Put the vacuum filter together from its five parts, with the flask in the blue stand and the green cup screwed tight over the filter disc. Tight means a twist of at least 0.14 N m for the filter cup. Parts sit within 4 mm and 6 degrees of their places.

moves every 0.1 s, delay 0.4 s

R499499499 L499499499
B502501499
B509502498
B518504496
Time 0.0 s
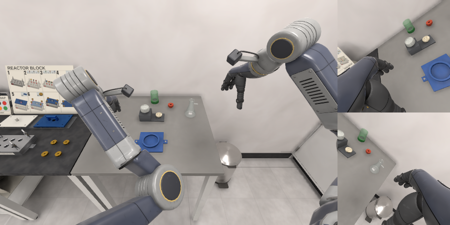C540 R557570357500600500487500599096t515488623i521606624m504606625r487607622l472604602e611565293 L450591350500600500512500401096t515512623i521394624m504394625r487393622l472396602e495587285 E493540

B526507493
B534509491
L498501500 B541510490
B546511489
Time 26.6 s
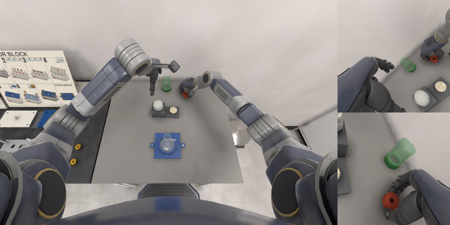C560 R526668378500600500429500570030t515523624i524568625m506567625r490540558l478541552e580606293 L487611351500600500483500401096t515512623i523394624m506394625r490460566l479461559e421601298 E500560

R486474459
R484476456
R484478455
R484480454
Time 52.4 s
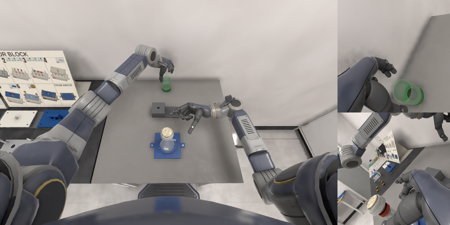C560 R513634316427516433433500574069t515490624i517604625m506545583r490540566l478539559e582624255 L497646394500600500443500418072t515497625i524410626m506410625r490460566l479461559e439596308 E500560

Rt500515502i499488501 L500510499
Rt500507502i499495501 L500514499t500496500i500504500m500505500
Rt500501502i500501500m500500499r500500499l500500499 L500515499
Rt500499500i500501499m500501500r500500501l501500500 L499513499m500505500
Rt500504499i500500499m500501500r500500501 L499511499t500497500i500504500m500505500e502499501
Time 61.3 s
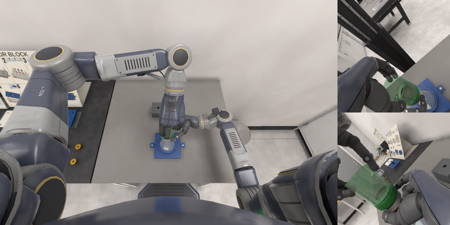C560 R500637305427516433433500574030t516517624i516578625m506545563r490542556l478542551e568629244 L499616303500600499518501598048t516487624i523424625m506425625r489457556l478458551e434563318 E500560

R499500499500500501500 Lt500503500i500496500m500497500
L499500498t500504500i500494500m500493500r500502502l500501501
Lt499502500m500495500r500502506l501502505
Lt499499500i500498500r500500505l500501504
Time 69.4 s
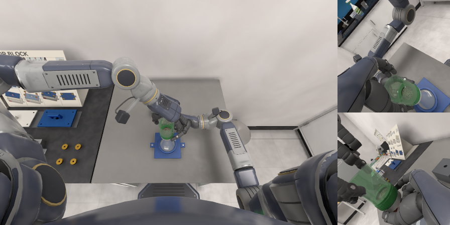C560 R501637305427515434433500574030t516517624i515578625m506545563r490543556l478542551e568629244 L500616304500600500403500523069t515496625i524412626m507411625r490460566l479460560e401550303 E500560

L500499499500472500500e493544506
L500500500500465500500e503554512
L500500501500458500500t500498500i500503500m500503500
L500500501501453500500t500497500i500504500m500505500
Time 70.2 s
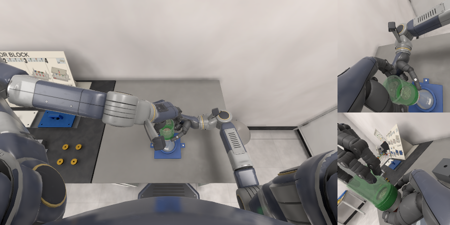C560 R501638305427515433433500574030t516517624i515578625m506545563r490543556l478542551e568629244 L500617304500600499426499433068t515495625i524412626m507412625r490460566l479460560e404557306 E500560

Lt500497500i500505500m500505500
Lt500496500i500505500m500505500
L500500499i500505500m500502500
Lt500501500i500506500m500500499
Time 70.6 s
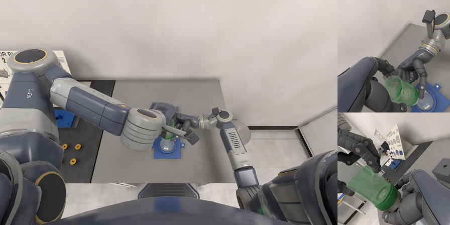C560 R500637305427515433433500574030t516517624i515579625m506545563r490543556l478542551e568629244 L500616304501600500471501404060t515492625i524417626m507418625r490460566l479460560e423564316 E500560

L500500499500504501500t500495499i500502499m500503499
L500500498500509500500t501482498i499507499m499509498r500499498l500500498
L500500498500524500500t502470494i498513497m499514496r500500497e468487488
Rt499532491i504468492 L500500498500539500500t502468494i498516497m499516496r500500497l500500497
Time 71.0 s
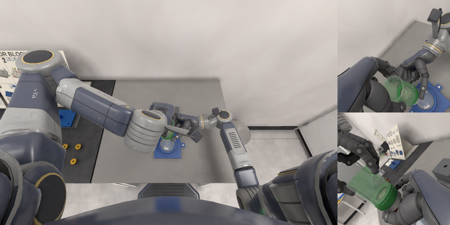C560 R501637305427515433433500574030t516517624i515579625m506545563r490543556l478542551e568629244 L500616304501600500478500402051t515489625i524423626m507422626r490460566l479460560e425564316 E500560

L499500498500545500500t502467492i499518496m500518495r500500497e444480470
L499500497500546500500r500500497l501499498
L499500498500541499500r500500497l501499498e470466476
L500500498499534499500r500500497l500499498e485462485
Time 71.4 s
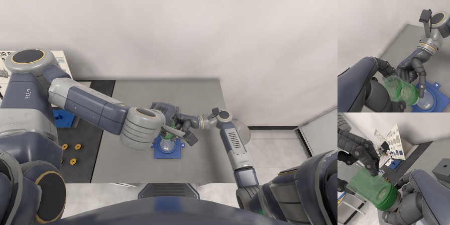C560 R500637305427515433433500574030t516517624i515578625m506545563r490543556l478542551e568629244 L500616304500600500467500406049t515488624i524424625m506423625r490460565l479460558e419562314 E500560

L500500499499531499500
L499500500500530499500r500499497l500500498
L499500500500529500500e499501500
L500500499500530500500l500499498
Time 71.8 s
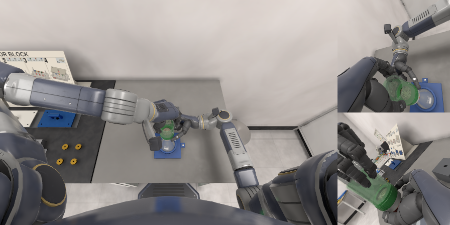C560 R501637305427515433433500574030t515517624i515578625m506545563r490543556l478542551e568629244 L500616304499600500412499452047t515487624i525425625m506424625r491460561l479460555e401550303 E500560

L500500499500534500500r499499499l500499498e502531507
L499500499500541500500
L499500499500547500500e521529518
L500500498500548500500i497517496r500498499
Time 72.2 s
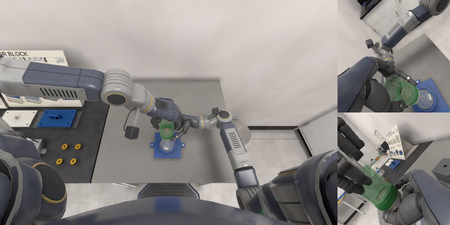C560 R500637305427515434433500574030t515517624i515579625m506545563r490543556l478542551e568629244 L500616304500600500401500490047t515487624i525425625m506424625r491459558l479459553e399543301 E500560

L500500499500548500500e537510523
L499500499500548500500
L499500499501548500500e543501520
L499500499501548501500e546496518
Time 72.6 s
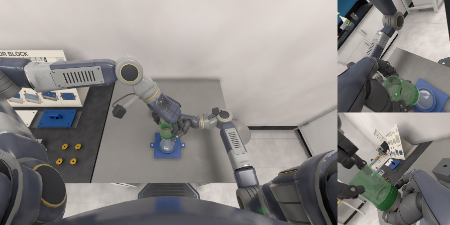C560 R501637305427515434433500574030t515517624i515579625m506545563r490543556l478542551e568629244 L499616303500600500415500553047t515487624i525425625m506424625r490458557l478458551e404557306 E500560

L500500499501542501500
L500500499500533501500e533495509
Re501499501 L499500499500524501500
L498500499500516500500t496467492m500515495
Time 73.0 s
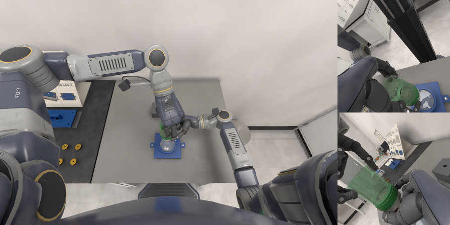C560 R501637305427515433433500574030t515517624i515578625m506545563r490543556l478542551e568629244 L499617303501600500472500596048t515487624i524425625m506424625r490457556l478458551e421560315 E500560

L498500499500509500500
L499500499501504500500
Lt494467492
hold
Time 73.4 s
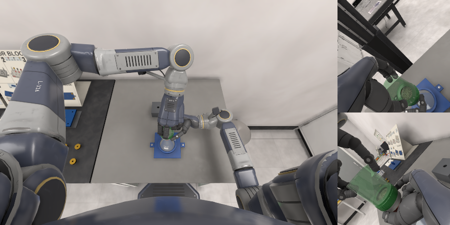C560 R500636305427515434433500574030t516517624i515578625m506545563r490543556l478542551e567629243 L499616303500600500519500598047t519488624i523425625m506425625r490457556l478458551e434557319 E500560

hold
L499500499500506500500t493467492
L499500499500510500500
L500500499500510501500
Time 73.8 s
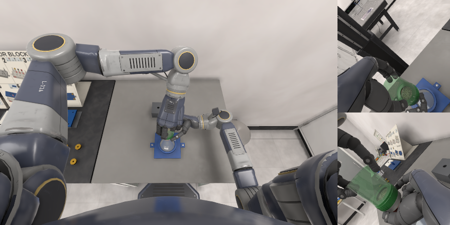C560 R500637305426515434433500574030t515517624i515578625m506545563r490543556l478542551e567629243 L499616303500600500530499595047t519488624i523425625m505425625r490457556l478458551e436557319 E500560

L500500499500508500500t491467492i500517497e508492502
L499500499500506500500
Lt488467492
Lt487466491
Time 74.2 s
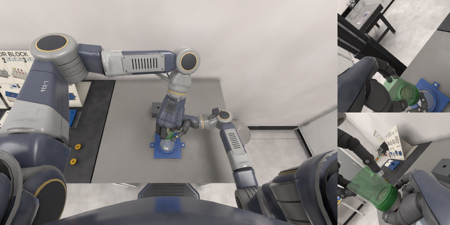C560 R500637305426515434434500575030t516516624i515578625m506545563r490543556l478542551e567629243 L499616303500600500536499593047t519488624i523425625m505426625r490457556l478458551e437557320 E500560

hold
L499500499500501500500t486466491
L500500499500494500500
Rt499526494i503477495 L500500499500489500500t494474495i500513497m501511497
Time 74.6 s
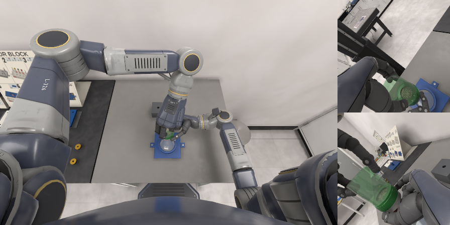C560 R500637305426515435434500575030t516516625i515577625m506545563r490543556l478542551e566629243 L499616303500600500541500591048t521488624i523425626m505426625r490457556l478458551e439555320 E500560

Rt500509499i501492499 L499500499500493500500t497491499i500504499m501504499
Rt500499500i500501500 Lt503501500i499499500m499500500
Rt500498500i500502500 L500500499500501500500t503502500i499497500m499498500
Rt500497500i500503500 Lt502503500i500496500m500497500
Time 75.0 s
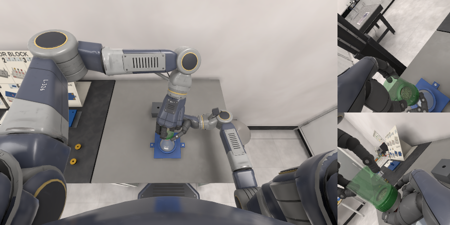C560 R500637305426515435434500575031t516515625i515577625m506545563r490543556l478542551e566629243 L499616304500600500533500594048t518488624i523425626m505425625r490457556l478458551e438556320 E500560

Rt500496500i500503500 Lt501503500i500496500m500496500
Rt499494499i500506500m500499505r500498503l500498504 Lt498503500i500494500m501493500r500502503l500502504
Rt499497499m500500506r500497504l500499503 Lt496500500i500495500l500501503
Rt499500500i500501500m500500506r500498506l501498505 Lr500502507l501502506
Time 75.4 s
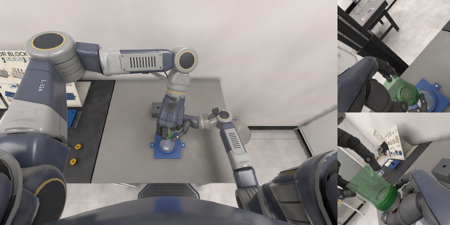C560 R500637305427515434433500574034t516513625i515580625m506545563r490543556l478542551e567629243 L499616303500600500529500596052t520490624i523423625m505423625r490457556l478458551e436556319 E500560

Ri500498500m500500506 Lt497498500i501499500m501499500r500500504l501501504
R500499499t499496500i500503500r500500502l500500502 L500498499t498503500i501495500m501495500r500500503l500500503
R503499501t500492500i500507500m500500503r500500502l500500502 L500495499t499507500i500492500m500492500r500500502l500500502
R507498505t500493500m500500502r500500502 L499490498500499500500m500493500r500500502
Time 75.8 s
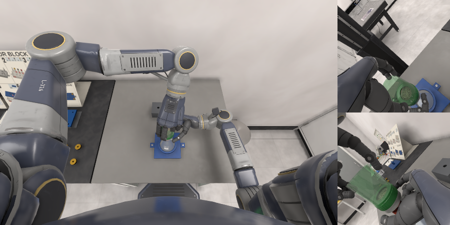C560 R501637305427515434433500574041t516508624i515586625m506544567r490541559l478540553e568629243 L499616303500600500530500595061t518493624i523417625m505417625r490458558l478460554e437556319 E500560

R516497513r500500502 L499483498500496500500i500497500r500500502e494491499
R525494521r500500502l500500502 L498478499500493500500t500501500r500500502l500500501e491486498
R531490528 L494477501500488500500
R533487530 L489477504500484500500r500501501
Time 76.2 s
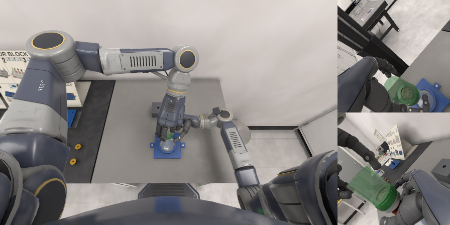C560 R502637305427515433433500574048t515504624i515590625m506544573r490540563l478539557e569629244 L499615303500600500530500595071t515496624i524410626m506410625r490459564l478461558e437556319 E500560

R528487525e522483526 L483478506500482500500
R520490517 L479480506500482500500
R510494508 L479483505500482499500
L480487504500483500500e470493486
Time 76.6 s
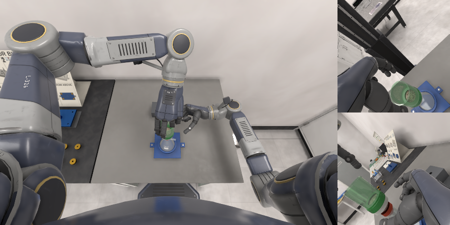C560 R513633316427515433432500574051t515501624i515592625m506544574r490540565l478539559e580625253 L497605304500600500516500599075t515498624i524408626m506408625r490459566l478461559e432551318 E500560

L484490504500486500500e478492488
L488493503500489500500
L494496501500494500500
L499498500500498500500
